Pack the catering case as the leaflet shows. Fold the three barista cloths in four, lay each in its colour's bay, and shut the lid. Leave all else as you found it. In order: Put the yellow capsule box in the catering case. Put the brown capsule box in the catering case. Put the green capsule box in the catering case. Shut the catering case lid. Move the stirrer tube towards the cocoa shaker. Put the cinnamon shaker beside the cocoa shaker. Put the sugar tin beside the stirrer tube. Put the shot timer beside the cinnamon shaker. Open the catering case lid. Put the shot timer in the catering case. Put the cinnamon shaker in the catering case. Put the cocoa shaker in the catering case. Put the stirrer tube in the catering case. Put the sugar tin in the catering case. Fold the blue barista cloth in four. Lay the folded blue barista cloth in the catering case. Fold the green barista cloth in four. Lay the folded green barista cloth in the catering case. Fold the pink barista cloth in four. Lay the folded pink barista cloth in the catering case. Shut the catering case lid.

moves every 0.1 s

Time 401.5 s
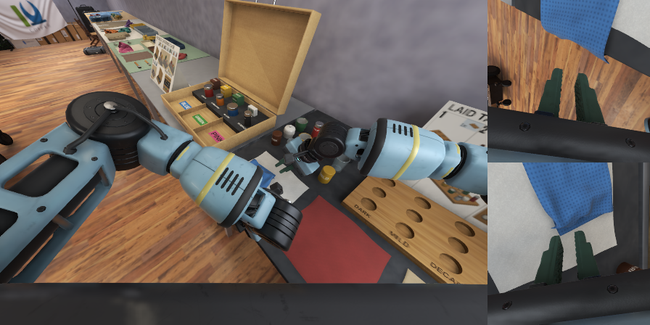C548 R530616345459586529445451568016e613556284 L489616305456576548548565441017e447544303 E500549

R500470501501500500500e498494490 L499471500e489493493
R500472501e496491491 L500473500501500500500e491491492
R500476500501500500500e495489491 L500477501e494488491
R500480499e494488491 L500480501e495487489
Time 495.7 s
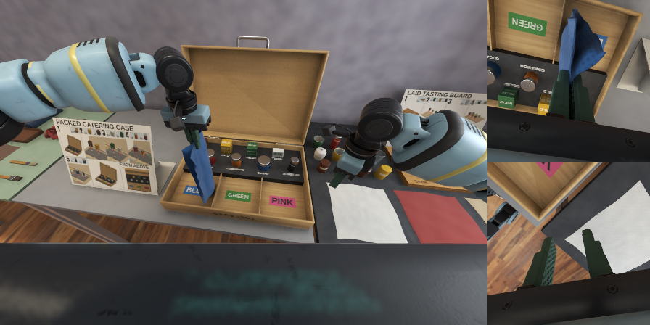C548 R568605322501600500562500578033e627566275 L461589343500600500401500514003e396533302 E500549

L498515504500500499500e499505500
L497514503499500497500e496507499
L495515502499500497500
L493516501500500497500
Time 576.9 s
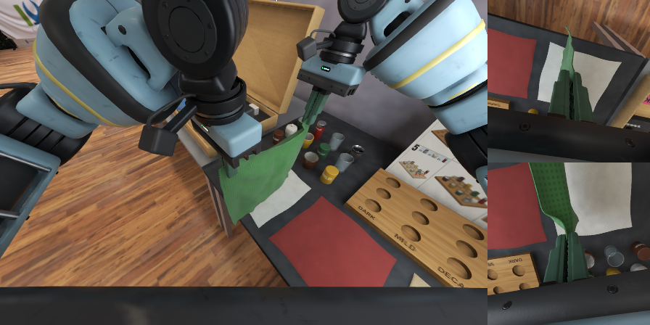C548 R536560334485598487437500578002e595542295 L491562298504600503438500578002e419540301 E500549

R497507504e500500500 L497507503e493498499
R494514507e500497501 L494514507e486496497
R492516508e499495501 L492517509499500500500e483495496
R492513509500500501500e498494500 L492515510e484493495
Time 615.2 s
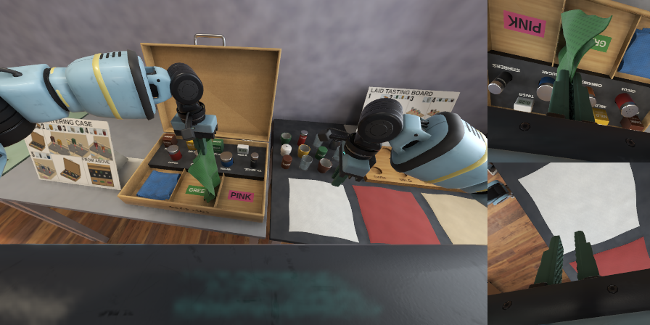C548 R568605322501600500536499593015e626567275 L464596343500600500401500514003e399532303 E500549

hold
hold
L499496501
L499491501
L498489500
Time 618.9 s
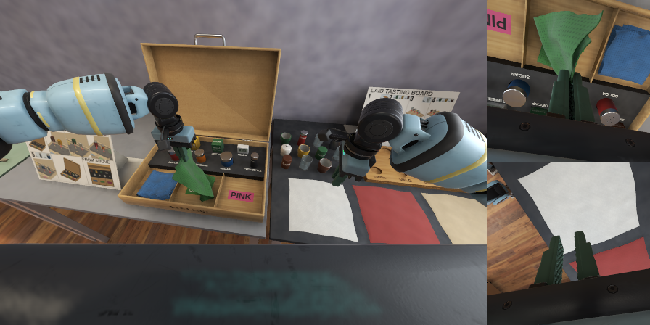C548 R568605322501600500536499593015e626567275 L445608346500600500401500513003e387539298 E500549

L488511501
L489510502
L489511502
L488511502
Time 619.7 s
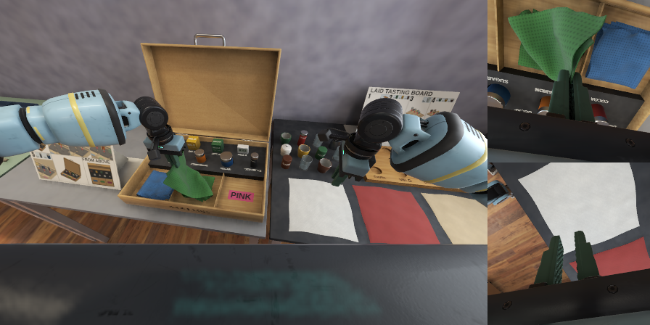C548 R568605322501600500536499593015e626568275 L435617348500600500401500514003e382543294 E500549

L488510502
L488510501
L488510501
L488510502
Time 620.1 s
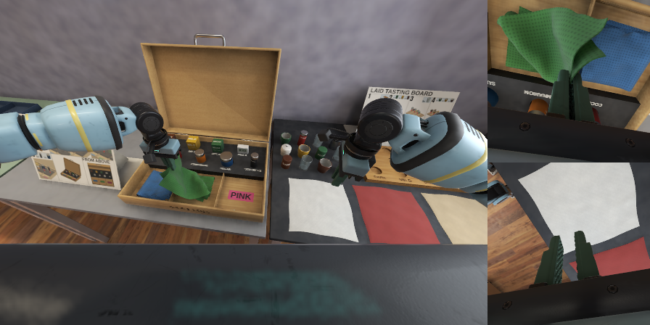C548 R568605322501600500536499593015e626568275 L429622348500600500401500514003e380545293 E500549

L489511502
L489512502
L489512502e498502498
L490511502
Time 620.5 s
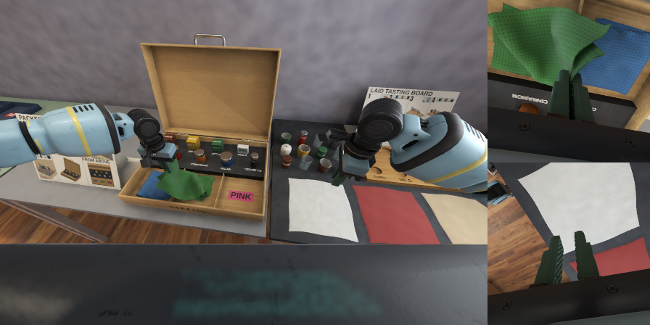C548 R568605322501600500536499593015e626567275 L425626349500600500401500514003e379547292 E500549

L494506501
hold
L500500500
hold
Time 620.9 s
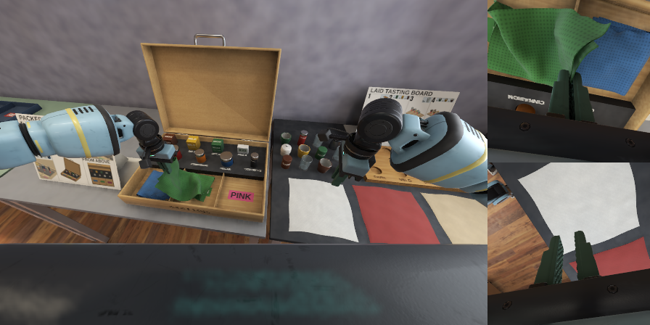C548 R568605322501600500536499593015e626567275 L423628349500600500401500514003e379548292 E500549

hold
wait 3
L506494499
L512489498
L515487498
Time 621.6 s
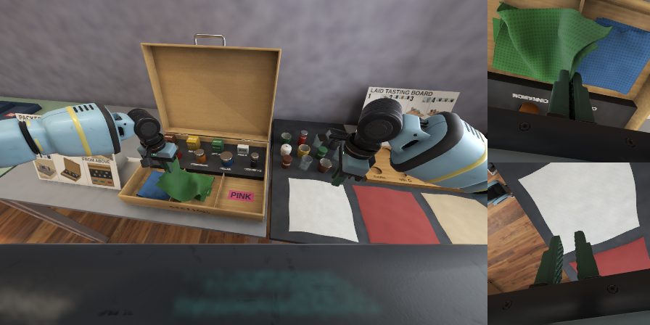C548 R568605322501600500536499593015e626567275 L426626349500600500401500514003e380547292 E500549

L515487499
L514487499
L514487499
L514488499
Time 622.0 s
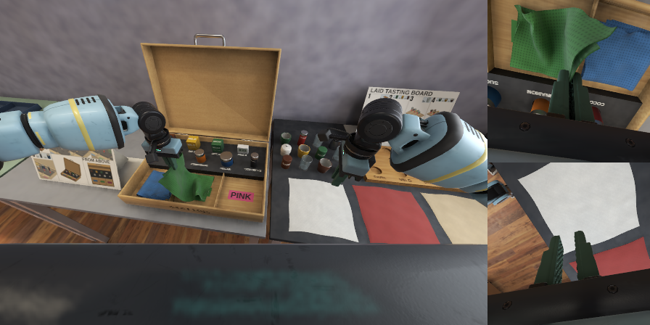C548 R568605322501600500536499593015e626567275 L432620348500600500401500514003e382544294 E500549

L514488498
L514488498
L514487498
L514487498e507490505
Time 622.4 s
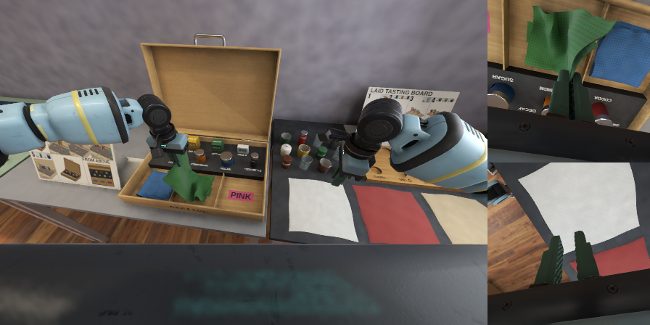C548 R568605322501600500536499593015e626568275 L439614348500600500401500514003e384542296 E500549

L514487498
L514487498
L513487498
L513487499
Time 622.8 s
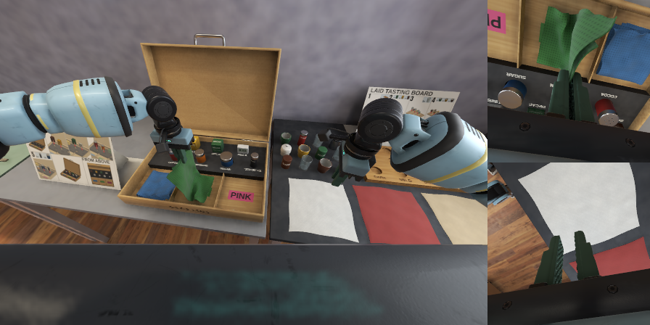C548 R568605322501600500535499593015e626567275 L445609347500600500401500514003e387538297 E500549

L514487499
L514487498
L513489498
L508493499
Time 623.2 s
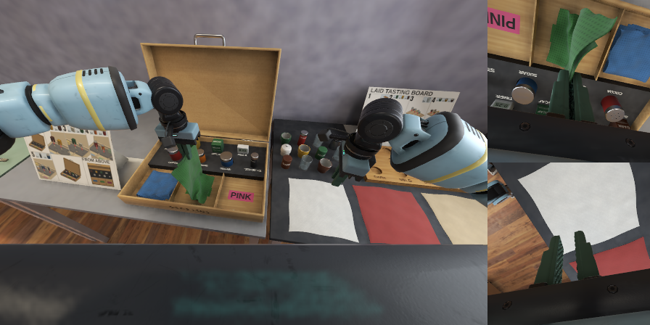C548 R568605322501600500536499593015e626567275 L451603346500600500401500514003e390536299 E500549

hold
L500500500
hold
hold
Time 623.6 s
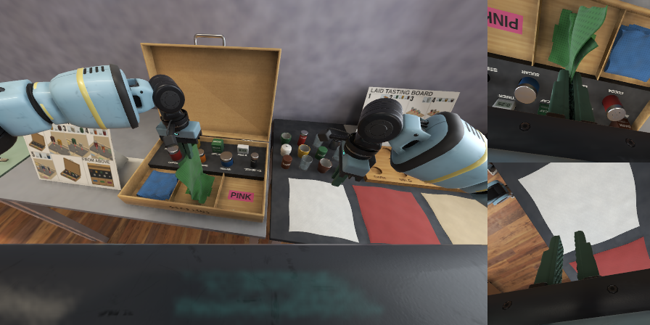C548 R568605322501600500536499593015e626567275 L451603346500600500401500514003e391536299 E500549

hold
hold
hold
hold
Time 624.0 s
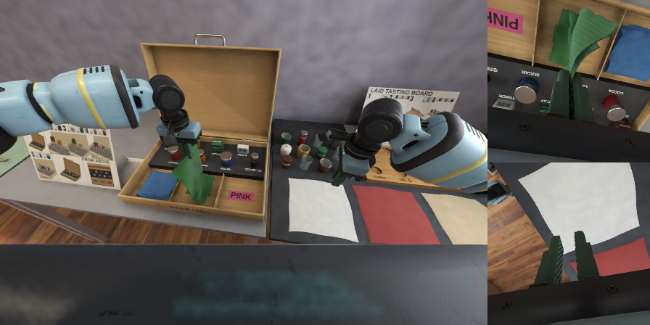C548 R568605322501600500536499593015e626567275 L451603346500600500401500514003e391536299 E500549

hold
hold
hold
L500497500
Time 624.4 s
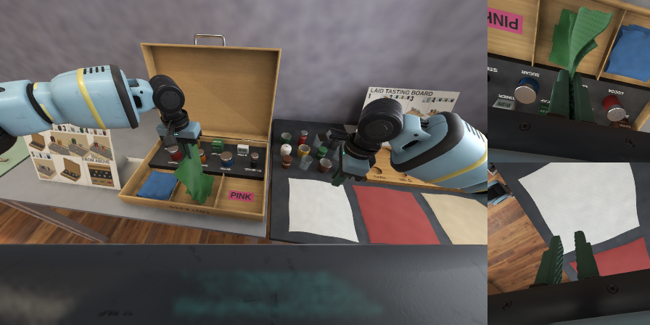C548 R568605322501600500536499593015e626567275 L451603346500600500401500514003e391536299 E500549

L500493499
L499491499
L499493498
L500496499
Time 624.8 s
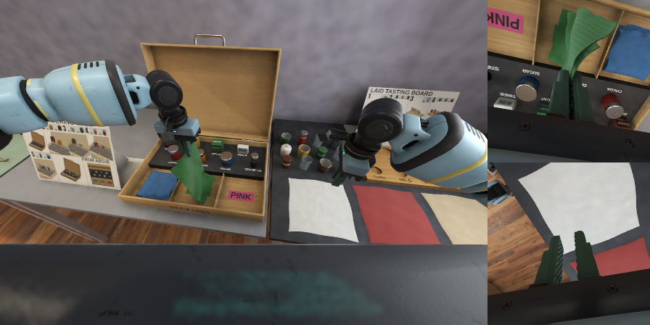C548 R568605322501600500536499593015e626567275 L451600345500600500401500514003e390535299 E500549

L500498500
hold
hold
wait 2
L496505501
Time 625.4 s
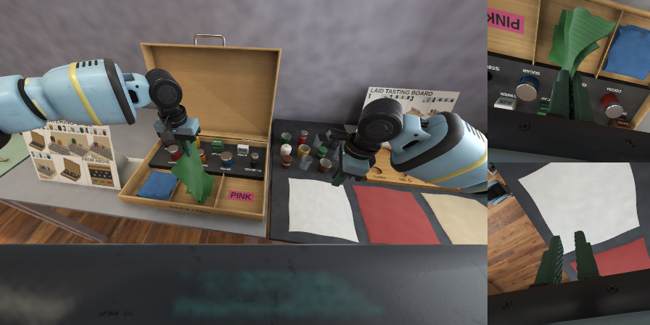C548 R568605322501600500536499593015e626567275 L451599345500600500401500514003e390535299 E500549

L491509502
L489511502499500500500
L489511502
L489512502e495502497
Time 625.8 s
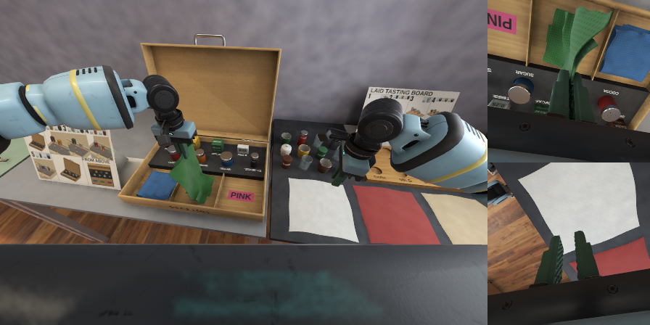C548 R568605322501600500536499593015e626567275 L447603346500600499401500514003e388537298 E500549

L489512502
L489511502
L489512501
L489512501
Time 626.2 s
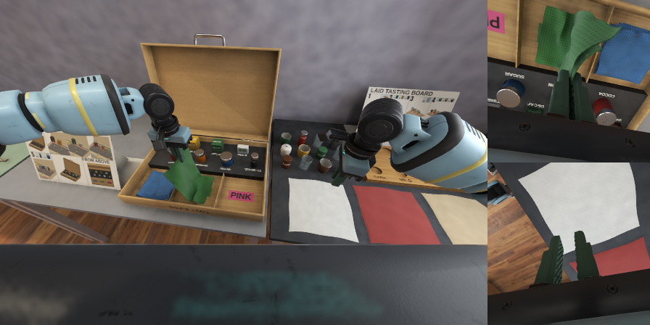C548 R568605322501600500535499593015e626567275 L442609347500600499401500514003e386539296 E500549

L489512501
L489511501
L489510501
L489511501
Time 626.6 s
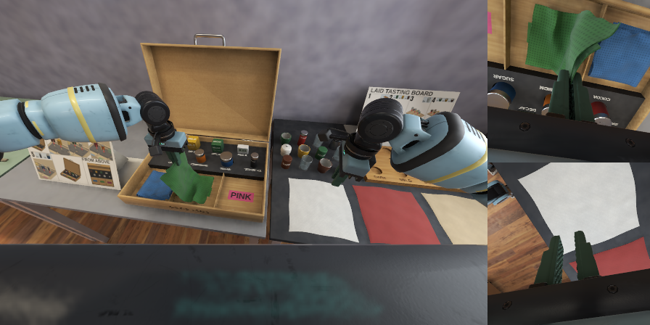C548 R568605322501600500536499593015e626567275 L437614347500600499401500514003e383541295 E500549

L490512501
L490512502
L490512502
L490512502
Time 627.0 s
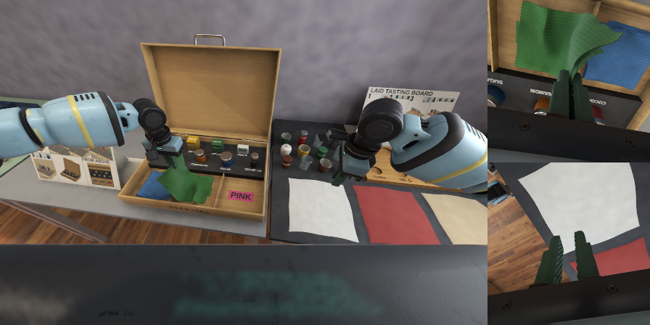C548 R568605322501600500536499593015e626567275 L433619348500600499401500514003e382544294 E500549

L489512502
L489512502
L490513501
L490513500e498502498
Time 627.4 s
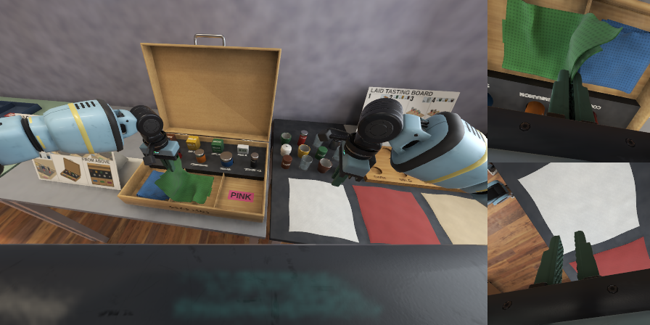C548 R568605322501600500536499593015e626567275 L428624349500600499401500514003e380547293 E500549

L490511501
L495506501
hold
L500500500
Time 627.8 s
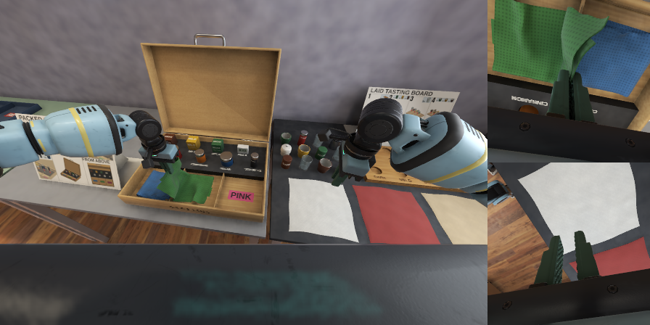C548 R568605322501600500536499593015e626568275 L425628349500600499401500514003e380547292 E500549

hold
hold
hold
hold
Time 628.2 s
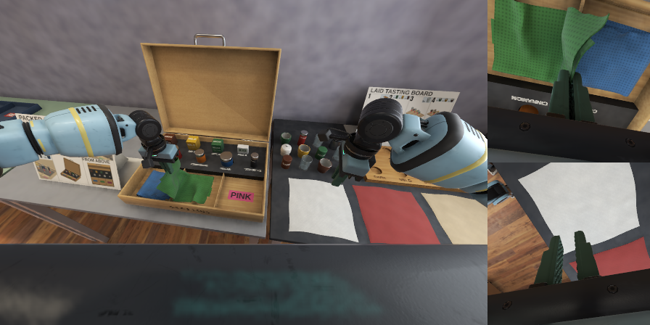C548 R568605322501600500536499593015e626568275 L425628349500600499401500514003e380547292 E500549

hold
hold
hold
hold
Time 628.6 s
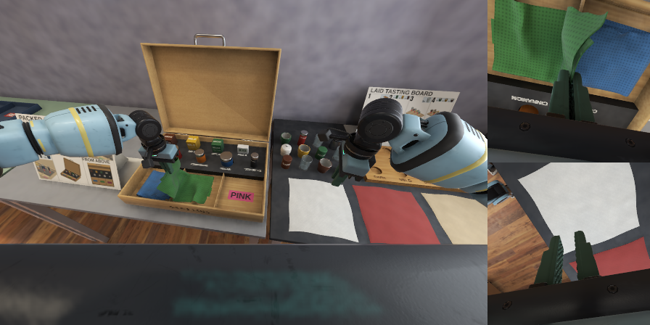C548 R568605322501600500535499593015e626568275 L425628349500600499401500514003e380547292 E500549

hold
hold
L501500500500500501500
L504500500501501505500
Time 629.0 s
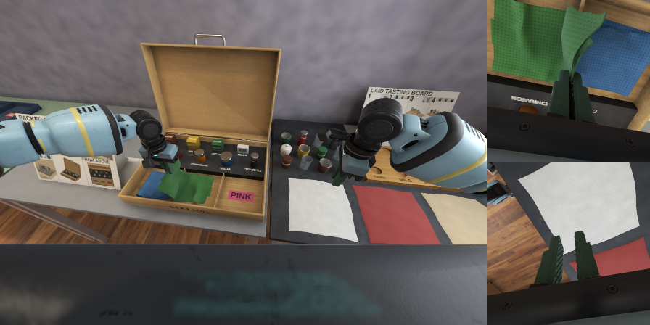C548 R568605322501600500535499593015e626568275 L425628349499600499401500514003e380547293 E500549

L507499500502501509500
L509499500502500511500
L509499500502500512500
L510499499502501512500
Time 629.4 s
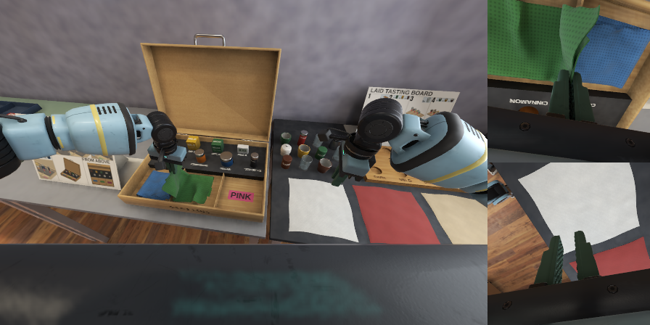C548 R568605322501600500536499593015e626567275 L429627349482598503403482514003e386546297 E500549

L510499499502501511500
L509500500501500511500
L510501500501500511500
L512503500501501509500
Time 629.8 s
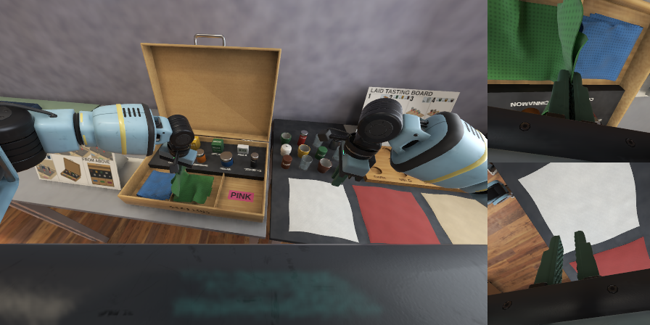C548 R568605322501600500536499593015e626568275 L434628349466594505407466514003e395545303 E500549

L512505499501501506500
L512507498501501505500
L512508499501501505500
L512508500501500505500
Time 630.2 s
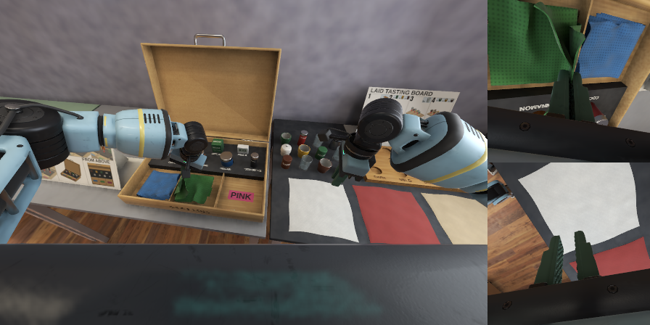C548 R568605322501600500536499593015e626568275 L439631348459591507410458515003e403547306 E500549

L513508500501500505500e520503507
L513508499501501505500e521503507
L513508499501501505500
L511509498501501505500
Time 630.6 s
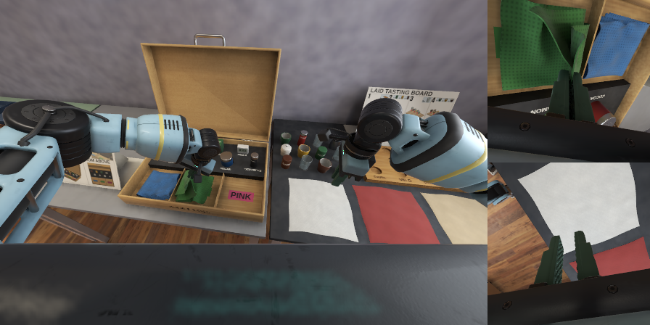C548 R568605322501600500536499593015e626568275 L445634348452587508414452515003e411549309 E500549

L510510498501500505500
L510511499501500505500
L509511499501500505500
L509512499501500505500
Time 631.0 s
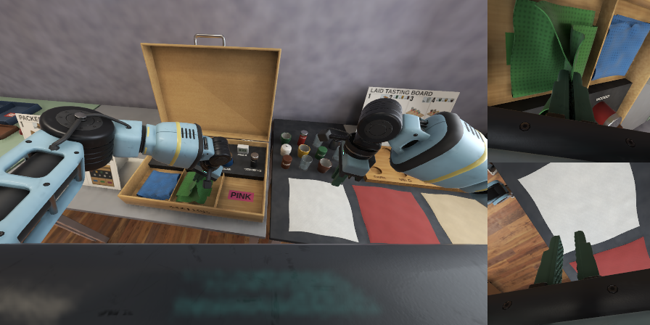C548 R568605322501600500536499593015e626568275 L449639347446583510418445514003e419553311 E500549

L508513500501500505500
L507514500501500504500
L506513500501500504500
L504515500
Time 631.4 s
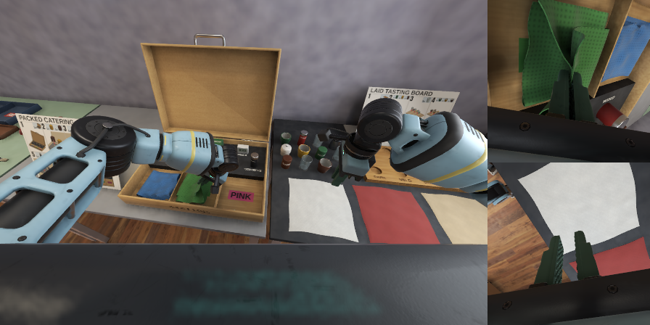C548 R568605322501600500535499593015e626567275 L452644347441580510421440514003e427558311 E500549

L502516500
L501517499
L501515500
L501510500
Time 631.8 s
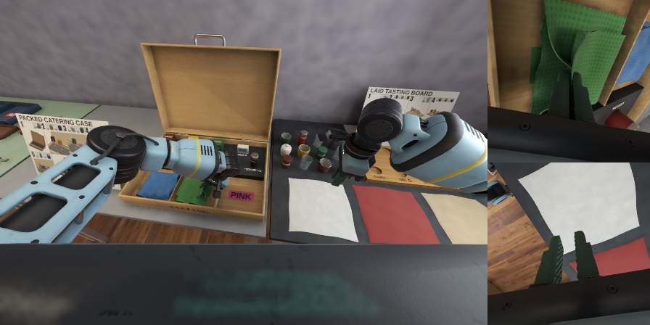C548 R568605322501600500535499593015e626568275 L453652347441580510421440513003e430564311 E500549

hold
hold
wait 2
L500501500500500502500
L500502500500500504500
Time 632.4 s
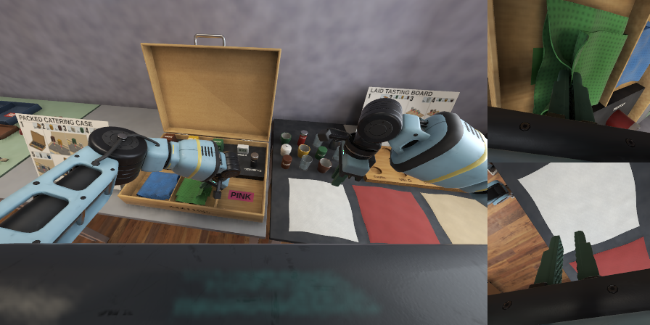C548 R568605322501600500536499593015e626568275 L453652347440579511422439513003e431565311 E500549

L501503499501500505500
L500502500501500505500
L500502501501500505500
L500503501500500504500
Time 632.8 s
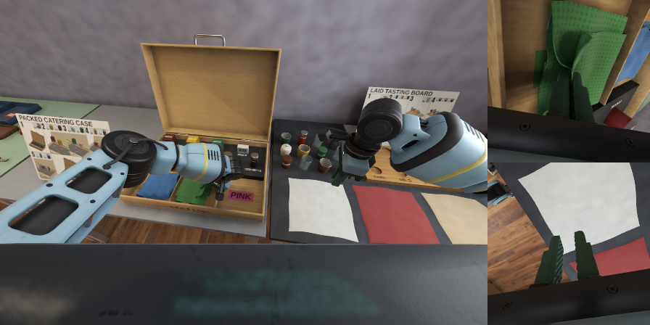C548 R568605322501600500536499593015e626567275 L453653347435575511426434513003e435567310 E500549

L500502500500500503500
hold
hold
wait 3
L499500500
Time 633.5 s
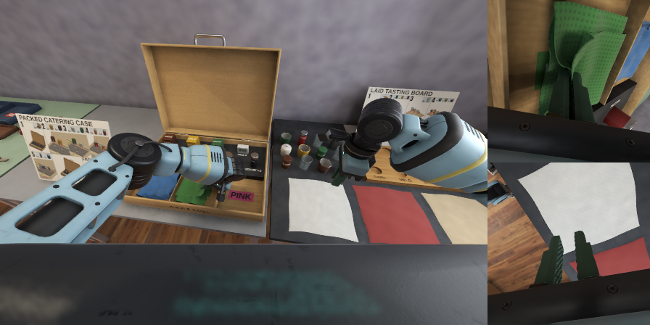C548 R568605322501600500536499593015e626567275 L453654347432573511428431513003e437568310 E500549

hold
hold
hold
L501500500500500500514
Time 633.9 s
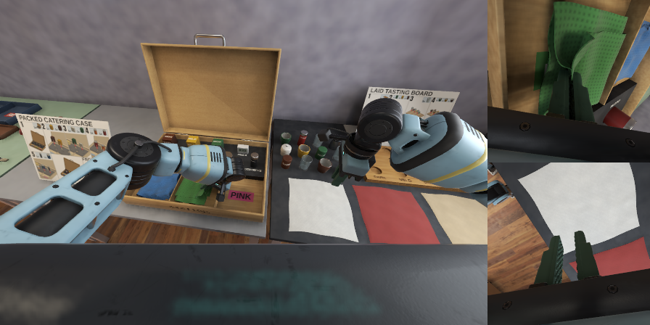C548 R568605322501600500536499593015e626567275 L452654347432573511428431513003e436568310 E500549

L502500500500500499511
L502500499
L501501499
hold
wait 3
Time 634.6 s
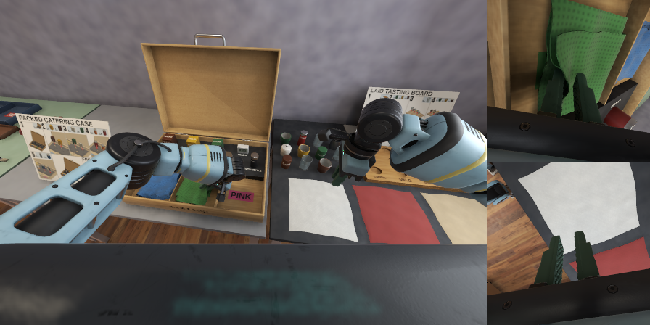C548 R568605322501600500536499593015e626568275 L453654347433573511428432513014e436568310 E500549

L504496500
L508492499e505492502
L510490499
L509491498
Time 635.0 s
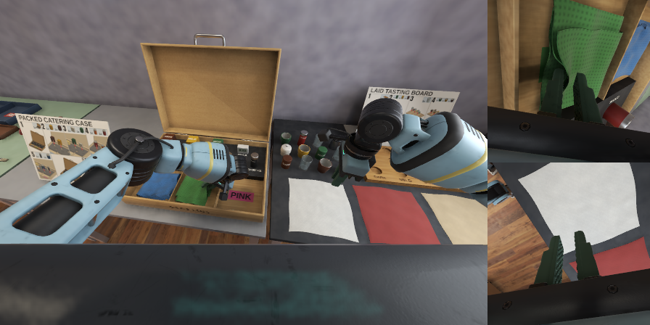C548 R568605322501600500535499593015e626568275 L456651347433573511428432513014e438565310 E500549

L509490499
L509490499500501500504
L508490498
L508490498500500500497
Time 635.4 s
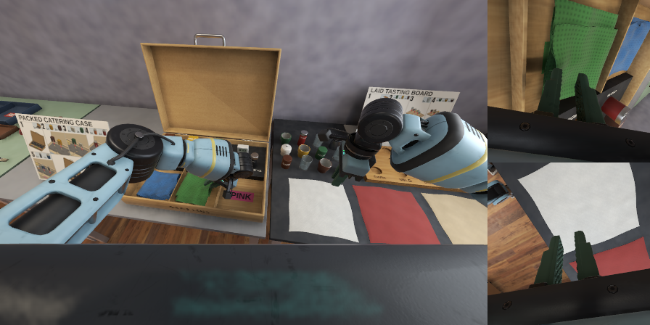C548 R568605322501600500535499593015e626567275 L460646346433573512428432513017e439563311 E500549

L509490499
L508492499
L505495499
hold
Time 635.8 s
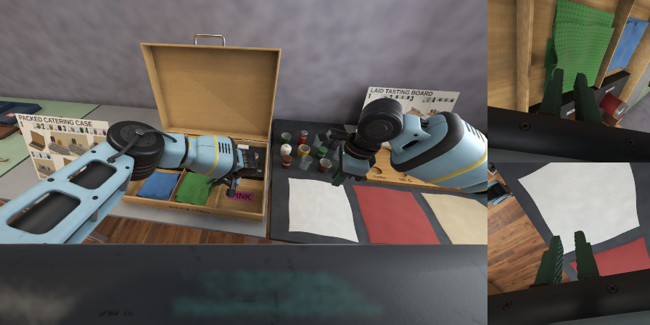C548 R568605322501600500536499593015e626567275 L463643346433573512428432513015e441561311 E500549

hold
hold
L501485501499500493504
L503469500498500486507
L502463499498499484500
